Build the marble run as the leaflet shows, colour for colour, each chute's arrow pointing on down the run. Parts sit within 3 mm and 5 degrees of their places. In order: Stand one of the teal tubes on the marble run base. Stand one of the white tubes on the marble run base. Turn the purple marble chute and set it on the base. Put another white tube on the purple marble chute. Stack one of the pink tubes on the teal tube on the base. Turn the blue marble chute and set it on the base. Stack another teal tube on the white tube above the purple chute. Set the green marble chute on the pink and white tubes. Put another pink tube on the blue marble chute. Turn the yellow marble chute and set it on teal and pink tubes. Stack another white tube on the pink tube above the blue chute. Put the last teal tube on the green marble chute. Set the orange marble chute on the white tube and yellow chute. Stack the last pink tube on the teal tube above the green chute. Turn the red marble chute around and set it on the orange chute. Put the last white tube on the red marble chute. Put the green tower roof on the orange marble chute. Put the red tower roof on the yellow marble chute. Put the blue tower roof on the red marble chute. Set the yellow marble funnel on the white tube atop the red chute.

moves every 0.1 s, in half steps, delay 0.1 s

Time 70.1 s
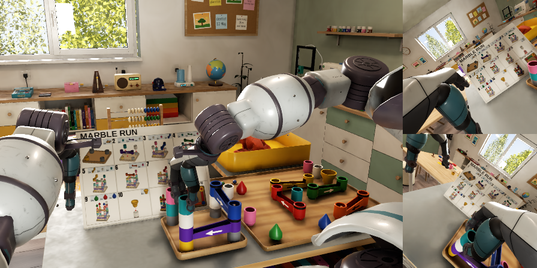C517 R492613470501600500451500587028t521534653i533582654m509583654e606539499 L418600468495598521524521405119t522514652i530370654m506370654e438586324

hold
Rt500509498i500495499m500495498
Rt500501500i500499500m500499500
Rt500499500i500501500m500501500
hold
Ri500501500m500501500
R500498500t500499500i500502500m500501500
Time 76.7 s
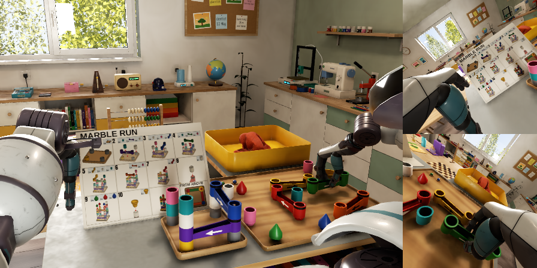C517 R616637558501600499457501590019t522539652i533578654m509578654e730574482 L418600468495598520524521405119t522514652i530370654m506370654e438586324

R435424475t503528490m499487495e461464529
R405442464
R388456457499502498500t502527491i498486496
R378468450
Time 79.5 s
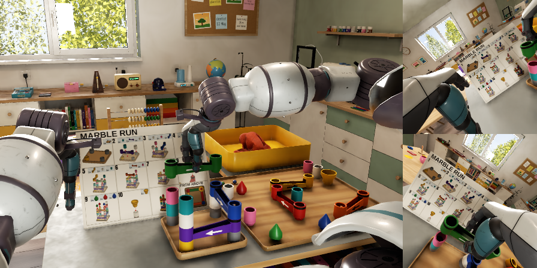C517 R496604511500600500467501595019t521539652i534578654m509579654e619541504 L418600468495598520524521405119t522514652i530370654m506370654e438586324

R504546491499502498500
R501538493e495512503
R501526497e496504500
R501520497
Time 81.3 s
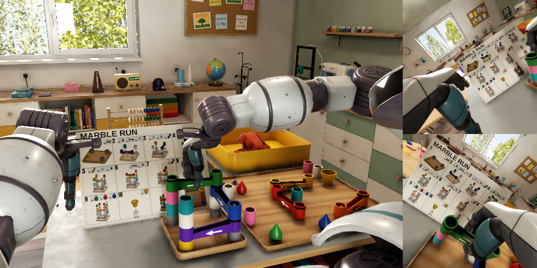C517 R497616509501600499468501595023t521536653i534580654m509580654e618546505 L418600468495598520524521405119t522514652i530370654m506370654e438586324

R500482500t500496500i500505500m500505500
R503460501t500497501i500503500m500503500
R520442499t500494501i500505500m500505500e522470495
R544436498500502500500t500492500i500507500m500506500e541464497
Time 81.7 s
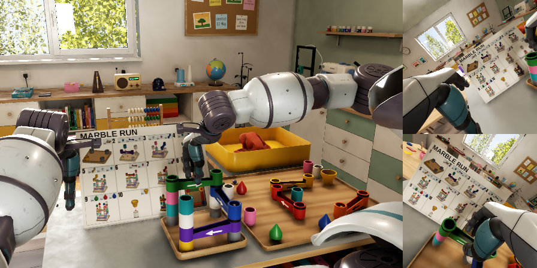C517 R497613509501600499468501595029t521534652i534583654m509584654e619545505 L418600468495598520524521405119t522514652i530370654m506370654e438586324

R579446496500504500500t500494500m500506500e573466503
R606462497500506500500t500496500e597478509
R626482496500508500500e613486509
R630500494499508498500e616494508
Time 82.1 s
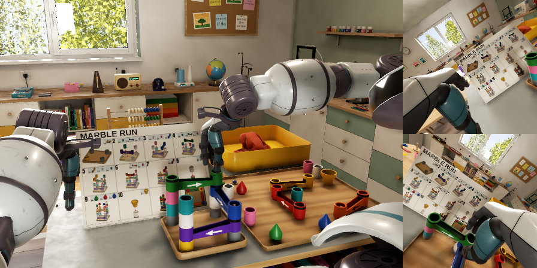C517 R514601508500600500471500596043t521526653i534590654m509590654e632539505 L418600468495598521524521405119t522514652i530370654m506370654e438586324

R622522493499508498500e607508506
R603542494e589520506
R568566497498504496500e555532510
R536584500e523538513
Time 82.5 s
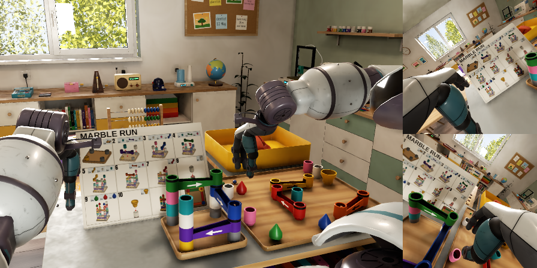C517 R536606507500600500475500597044t521526653i534590654m509590654e654540507 L418600468495598521524521405119t522514652i530370654m506370654e438586324

R513598500e498542514
R503596501e489544514
R500578500e489540513
R500552500e493526508
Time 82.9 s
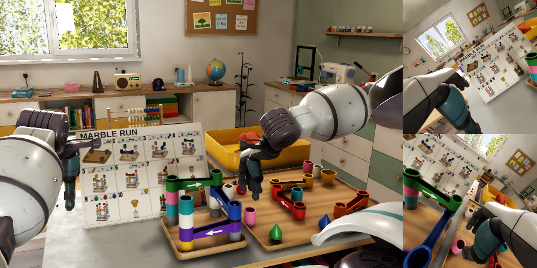C517 R539625507502600499476501597044t521526653i534590654m509590654e656548509 L418600468495598520524521405119t522514652i530370654m506370654e438586324

R502526499
R501510497
hold
hold
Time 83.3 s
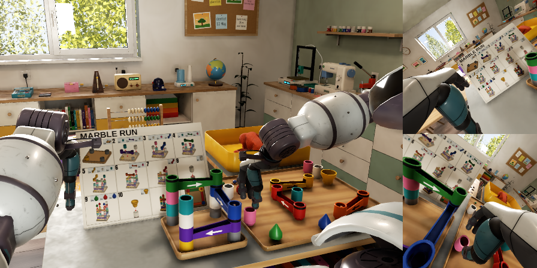C517 R540630507502600499476501597044t521526653i534590654m509590654e655551511 L418600468495598520524521405119t522514652i530370654m506370654e438586324

hold
R499518503
R499538503
R500552500e492522506
R500548500
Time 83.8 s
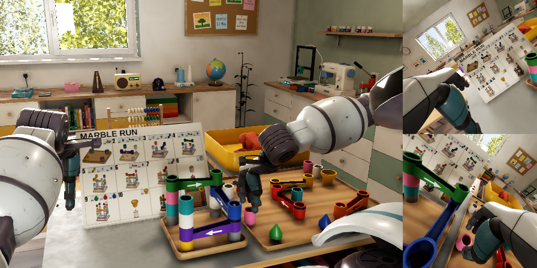C517 R539635507502600499476501597044t521526653i534590654m509590654e654554511 L418600468495598520524521405119t522514652i530370654m506370654e438586324

R500536500501500502500
R500526500
R500514500
hold
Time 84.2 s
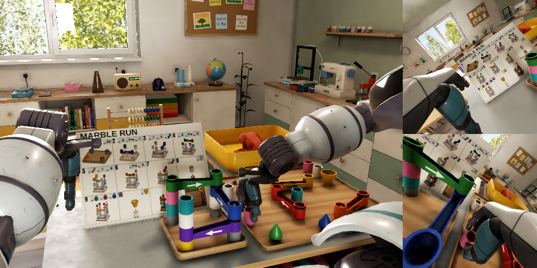C517 R539641507501600500476501597044t521526653i534590654m509590654e653557512 L418600468495598520524521405119t522514652i530370654m506370654e438586324

hold
R500498500
hold
hold
Rt500502500i500499500m500498500
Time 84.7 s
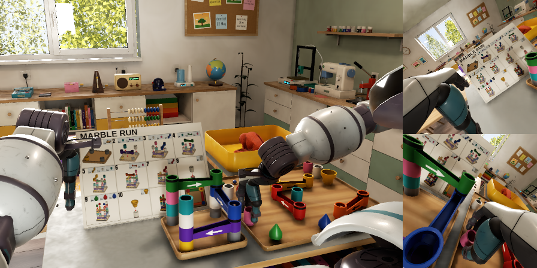C517 R539642507501600500476501597044t521526653i534590654m509590654e653558512 L418600468495598520524521405119t522514652i530370654m506370654e438586324

Rt500505500i500496500m500495500
Ri500492500
Rt500504500i500496500m500495500
Rt500503500i500496500m500495500
Rt500503500i500496500m500495500
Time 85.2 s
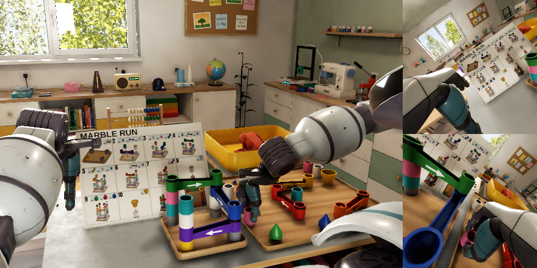C517 R539642507501600500476501597034t521530653i534585654m509586654e653558512 L418600468495598520524521405119t522514652i530370654m506370654e438586324

Rt501504499i499498500m500498499
R500498500t502517496i498493498m499493497
R500482500t503529491i498488496m499488495
R499460498t502526492e504474494
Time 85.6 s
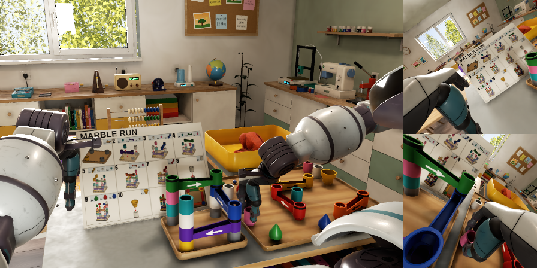C517 R539642507501600500476501597030t522532653i533583654m509582654e653558512 L418600468495598520524521405119t522514652i530370654m506370654e438586324

R496430493t501519495i499489498m500490497e502462490
R491408482e498452487
R481396463t501519495e483442484
R469396444t501518495i498490497e463434481
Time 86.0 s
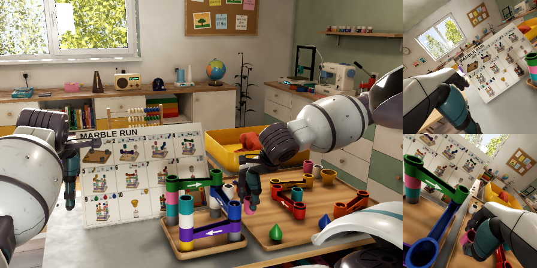C517 R539629506501600500476500597028t522534653i534582655m509582654e654551511 L418600468495598521524521405119t522514652i530370654m506370654e438586324

R459400429e447438480
R457408421t500519495e438438476
R461428424
R465442437
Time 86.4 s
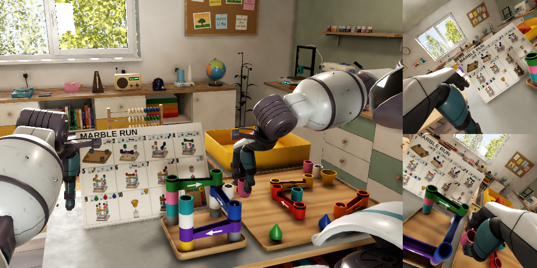C517 R532610493501600500476500597028t522534653i533582655m509582654e645539507 L418600468495598520524521405119t522514652i530370654m506370654e438586324

R474470455
R484490472t500516496i499492498m500492497
R494502488t500514497i499493498m500493498
Rt500512497i499494498m500494498
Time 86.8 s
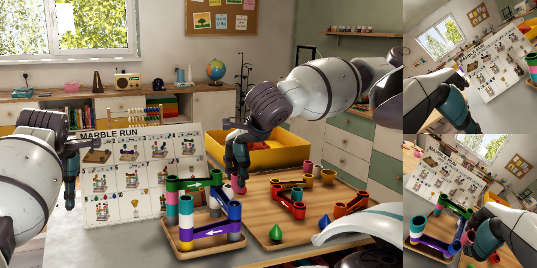C517 R526602483501600500476500597028t521534653i534582654m509582654e637533504 L418600468495598520524521405119t522514652i530370654m506370654e438586324

hold
hold
R495518498498500501500
R490536498t500514497m500493498e489514505
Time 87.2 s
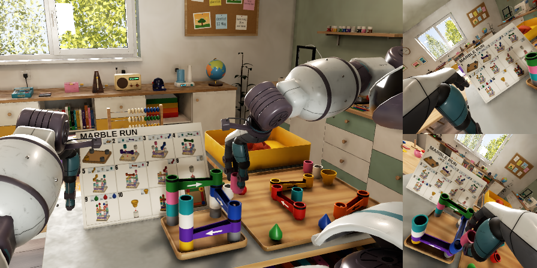C517 R526602482501600500476500597029t521533653i534582654m509582654e636533504 L418600468495598520524521405119t522514652i530370654m506370654e438586324

R493546499e488518506
R496536500e494512505
R500526500
R502518499
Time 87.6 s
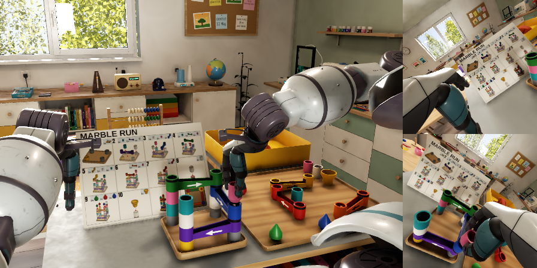C517 R524609482501600499476501597029t521533653i534582654m509582655e634537505 L418600468495598520524521405119t522514652i530370654m506370654e438586324

R502514499
R500512500
R500510500
R500508500
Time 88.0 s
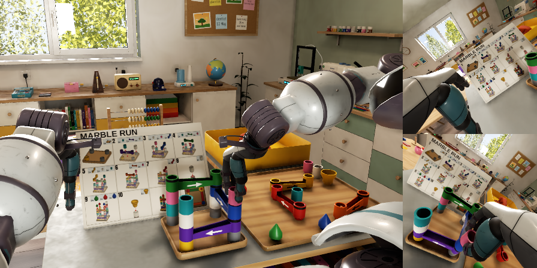C517 R525613482501600499476501597029t521533653i534582654m509582655e633538505 L418600468495598520524521405119t522514652i530370654m506370654e438586324

hold
Rt500515496i499493498m500492497
Rt501518495i499492498m500491496
Rt501520495i499491498m500490497
Rt501521494m500490496
R500500500i499490497
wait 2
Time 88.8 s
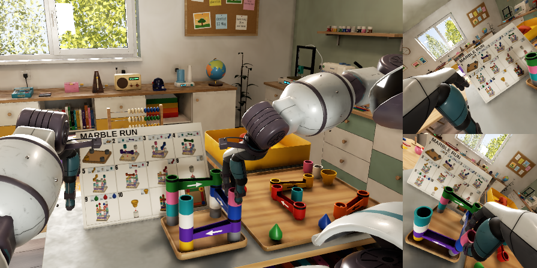C517 R525613482501600499476501597028t521534653i534582654m509582654e633539506 L418600468495598520524521405119t522514652i530370654m506370654e438586324

hold
R500502500t501513497i499495499m499494498
R500504500t500502500i500499500m500499500
Rt500499500i500501500m500501500
hold
Rt500499500i500501500m500501500
R500500500
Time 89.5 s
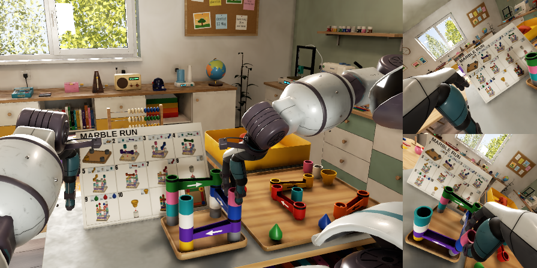C517 R525613482501600499476501597031t521531653i535583654m509584654e633539506 L418600468495598520524521405119t522514652i530370654m506370654e438586324

R500482500t500496500i500504500m500504500
R502462504t500499500i499501500m500501500
R509448513t500501500
R522450529e543480496
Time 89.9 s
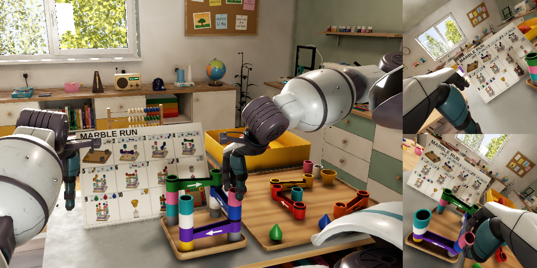C517 R525610482501600499476501597036t521529653i535586654m509586654e634538505 L418600468495598520524521405119t522514652i530370654m506370654e438586324

R540466556e567496504
R555486582500498500500e590512510
R566510599i500501500e603528512
R574524604500498500500e607538510
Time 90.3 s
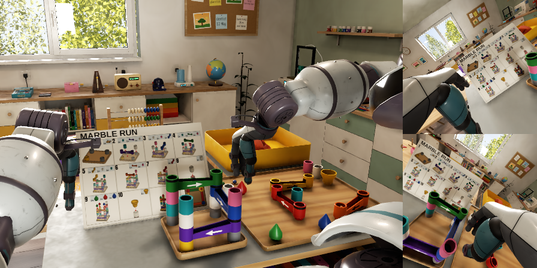C517 R532603492501600499475501597033t521531653i534584654m509585654e646537506 L418600468495598521524521405119t522514652i530370654m506370654e438586324

R575532606500498500500e605544507
R574532604500496500500e600546502
R574536604e600544498
R574534604502496499500e591542494
